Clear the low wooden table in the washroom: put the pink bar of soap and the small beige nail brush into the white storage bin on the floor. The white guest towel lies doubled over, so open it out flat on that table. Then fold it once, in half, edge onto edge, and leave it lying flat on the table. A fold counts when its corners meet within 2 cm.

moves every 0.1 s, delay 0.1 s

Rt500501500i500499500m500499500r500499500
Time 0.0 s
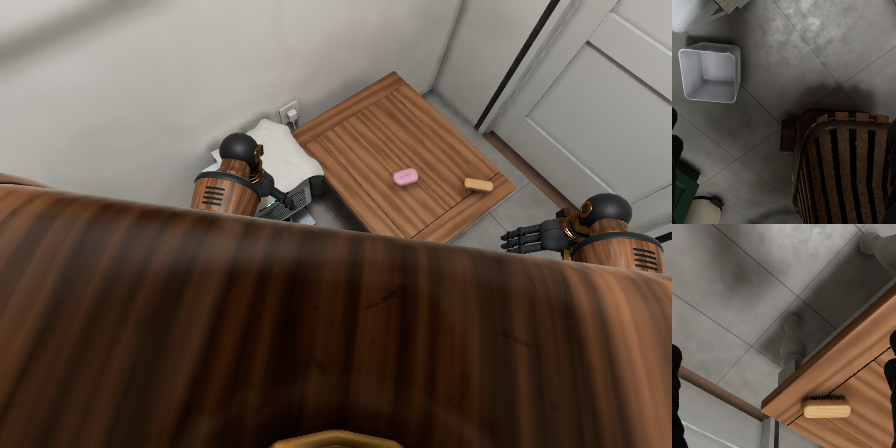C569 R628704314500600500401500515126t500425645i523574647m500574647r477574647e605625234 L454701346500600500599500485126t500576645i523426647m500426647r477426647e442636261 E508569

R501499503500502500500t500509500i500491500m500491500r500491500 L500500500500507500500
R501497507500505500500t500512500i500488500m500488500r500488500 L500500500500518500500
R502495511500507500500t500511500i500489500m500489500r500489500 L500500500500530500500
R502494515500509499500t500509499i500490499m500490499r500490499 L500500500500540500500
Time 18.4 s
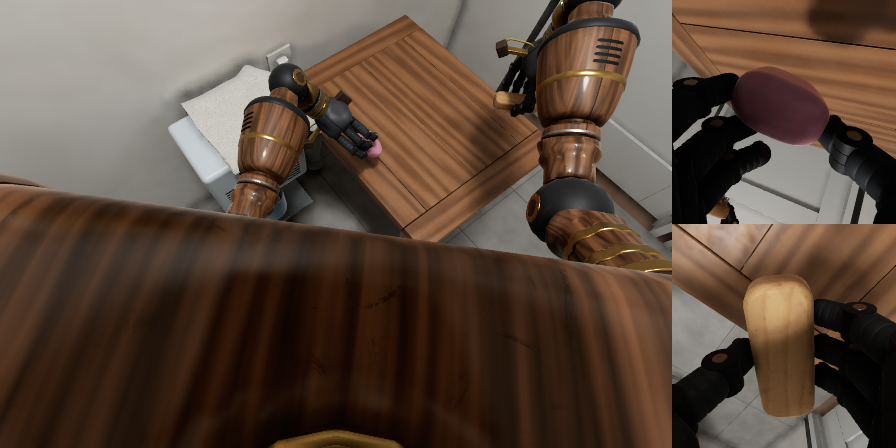C569 R598646381500600501517499598030t500475645i523523646m500523646r477523646e580607298 L516673373568574499468531590031t500528644i523467647m500479647r477485644e460627289 E508569

R470499509501498500500 L461521476498496507500
R470499509 L461522475498496507500
R470499509500499500500 L462522474498496507500
R470499509500499500500 L462522475498497508500
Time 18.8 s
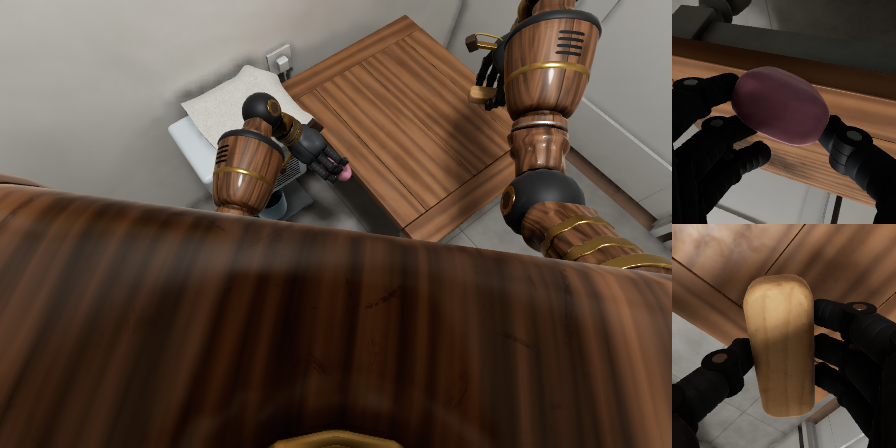C569 R584646385500600502515498599030t500475645i523523646m500523646r477523646e571606301 L499683362560580501459529586031t500528644i523467647m500479647r477485644e451633277 E508569

R470499509500498500500 L462522475498497508500
R470499509 L462522475498497508500
R470499509500499500500 L462523475498497507500
R470499508500498500500 L462524477498497507500
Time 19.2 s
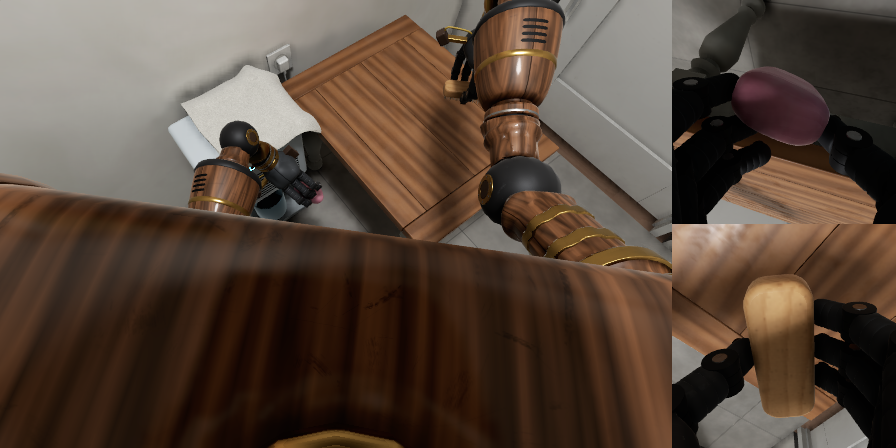C569 R571646389500600502513498599030t500475645i523523646m500523646r477523646e563604304 L481693351549587501451527583031t500528644i523467647m500479647r477485644e441636266 E508569

R470499509501498500500 L462526477498497507500
R470499509 L463526478497498507500
R471499509500499500500 L463527479497498507500
R470499509500498500500 L462528481497498506500
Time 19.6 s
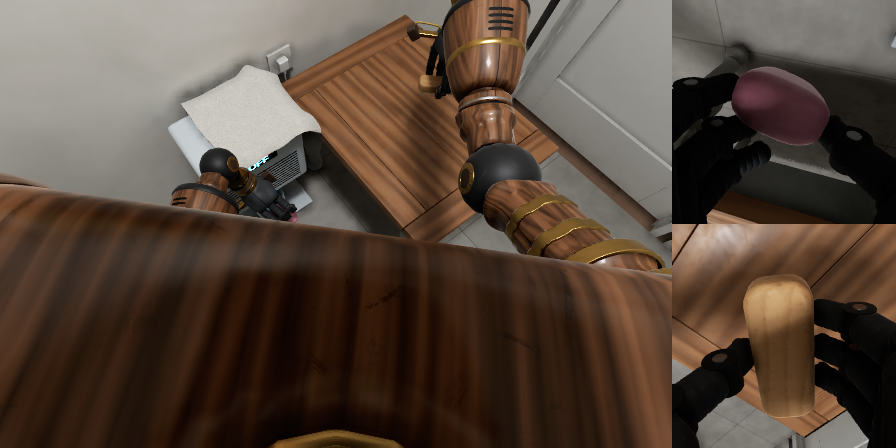C569 R558646393500600502511498599030t500475645i523523646m500523646r477523646e555600307 L465704341540592500445524580031t500528644i523467647m500479647r477485644e430635257 E508569

R470500508 L461528481497498506500
R474499508501499500500 L461528482498497506500
R479499506 L461528483498497505500
R488498503500499500500 L461527484497497505500
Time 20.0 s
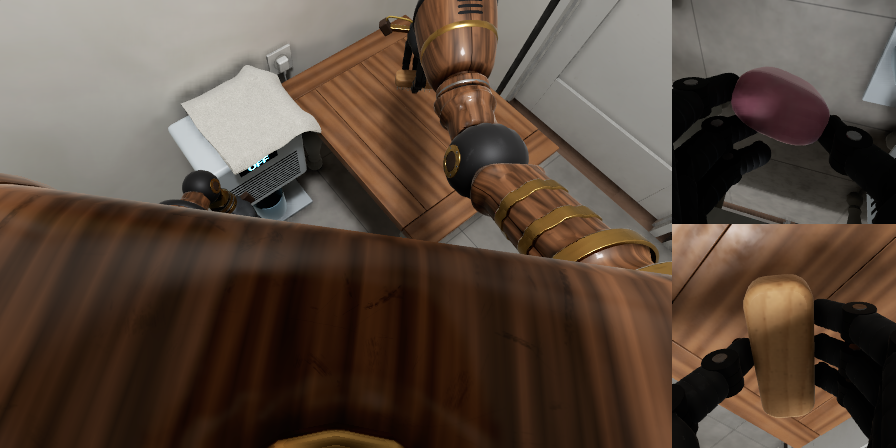C569 R547646396500600502509498600030t500475645i523523646m500523646r477523646e549594310 L450715334533594497441523578031t500528644i523467647m500479647r477485644e422634253 E508569

R497499501 L460527484497497505500
L460526484497497505500
L459525484497496505500
L458524484498495505500
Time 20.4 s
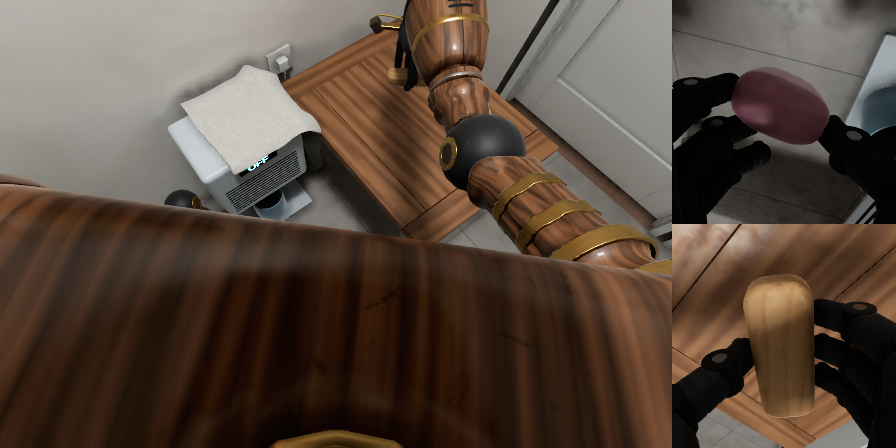C569 R542646398501600502508498600030t500475645i523523646m500523646r477523646e548592311 L430730326525597494435521573031t500528644i523467647m500479647r477485644e415632254 E508569

L457523483498495505500
L457521481497495505500
L457518481497495505500
L459516482498494505500
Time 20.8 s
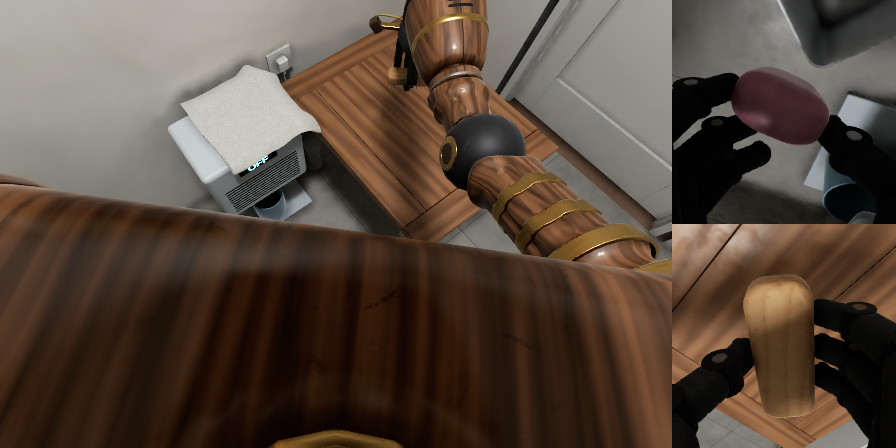C569 R542646398501600502508498600030t500475645i523523646m500523646r477523646e548592311 L411740318519598492429519567031t500528644i523467647m500479647r477485644e409630256 E508569

L463514484498495504500
L471511487498496503500
L479508492499497503500t500482495i500526492m500502499
L489504496
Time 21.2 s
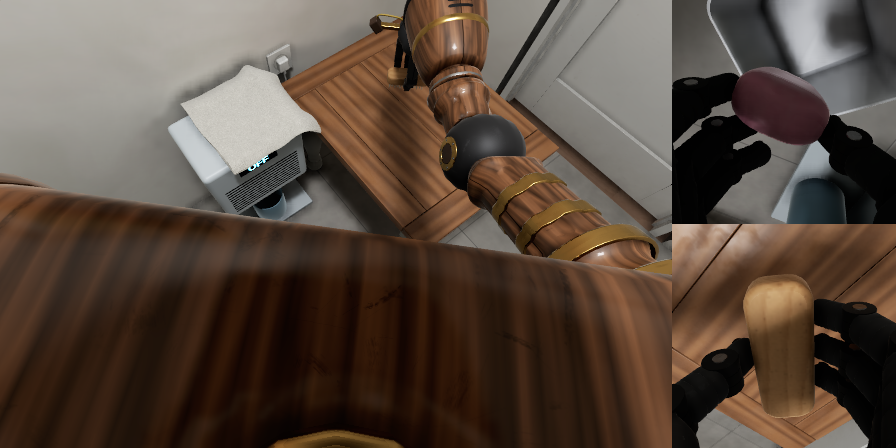C569 R542646398501600502508498600030t500475645i523523646m500523646r477523646e548592311 L395747311514598490423517561031t500528644i523467647m500479647r477485644e406628260 E508569

hold
hold
hold
R500501500 L501501500
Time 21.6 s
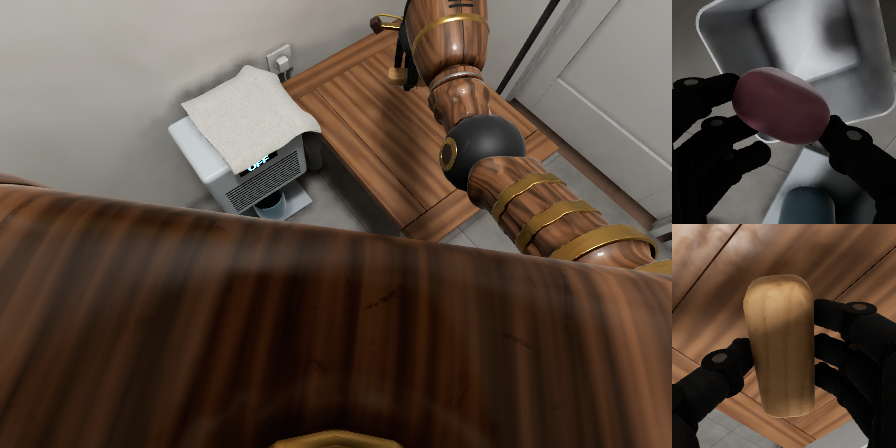C569 R542646398501600502508498600030t500475645i523523646m500523646r477523646e548592311 L392748310513599490422516560031t500528644i523467647m500479646r477485644e406628262 E508569

R500505500e501505500 L500505500e500505500
R500510500e500511500 L500510500e499511499
R500515500e500517500 L500515500e499517498
R500520500e500520500 L500520500e500520501
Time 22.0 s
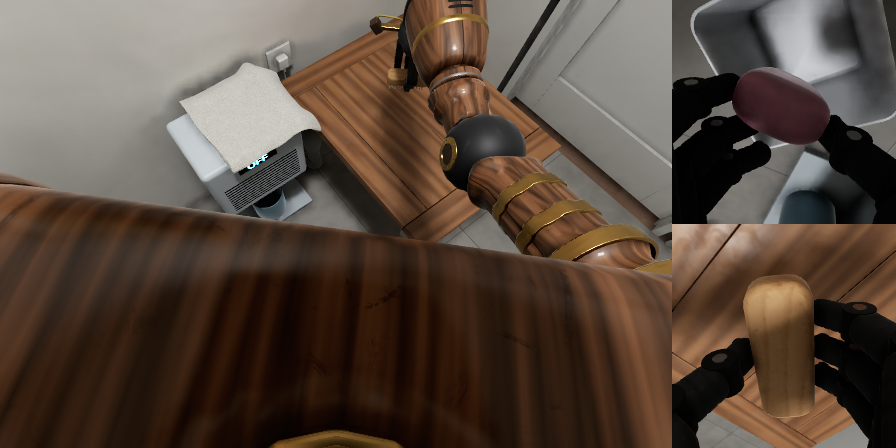C569 R542646398501600502508498600030t500475645i523523646m500523646r477523646e548591311 L392748310513599490422516560031t500528644i523467647m500479646r477485644e406627262 E508569

R500525500e501521500 L500525500e503522506
R500525500e501521500 L500526500e504521507
R500522500e501521500 L500522500e501521503
R500520499e500521500 L500519500e500520499
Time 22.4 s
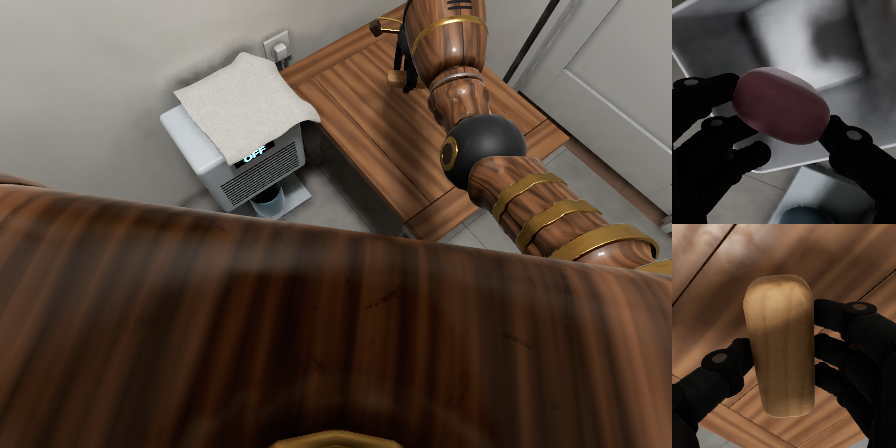C569 R542648398501600502508498600030t500475645i523523646m500523646r477523646e548591311 L392750310513599490422516560031t500528644i523467647m500479646r477485644e407627264 E508569

R500518499e500520500 L500518500e499520497
R500518500e500520500 L500519500e499520498
R500520500e500520500 L500520500e500521499
R500520500e500521500 L500520500e500521500
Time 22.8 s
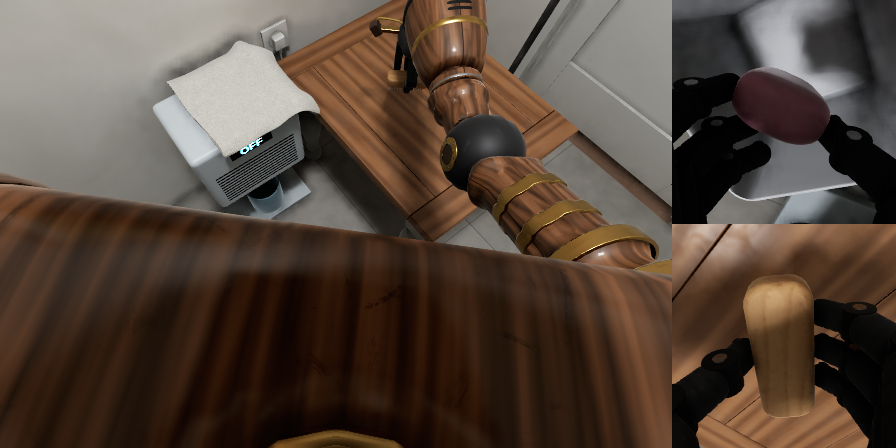C569 R542648398501600502508498600030t500475645i523523646m500523646r477523646e548591311 L392750310513599490422516560031t500528644i523467647m500479646r477485644e407627264 E508569

R500520500e500521500 L500520500e500521500
R500520500e500521500 L500520500m500501500e500521500
R500520500e500521500 L500520500e500521499
R500520500e500521500 L500520500e500521499
